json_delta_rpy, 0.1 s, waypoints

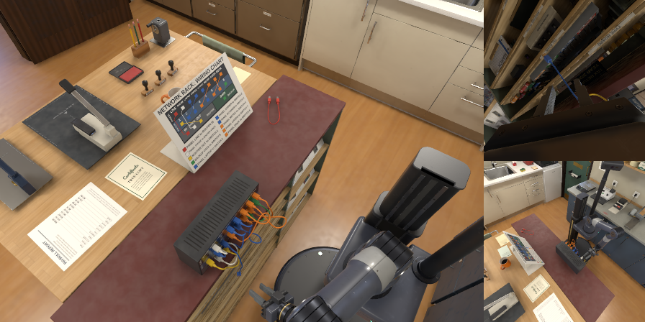R 293 -277 787, -13 -89 -43, 87 -31 38, 39. Base. Camera 574 -153 2005, -47 -33 -82, -58 82 0

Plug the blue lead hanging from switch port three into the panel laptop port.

{"arm": {"position": {"x": -0.4, "y": -1.9, "z": -2.3}, "rotation": {"roll": -0.1, "pitch": 0.1, "yaw": -0.1}}, "base": {"forward": -0.3, "left": 0.0, "turn_left": 0.0}}
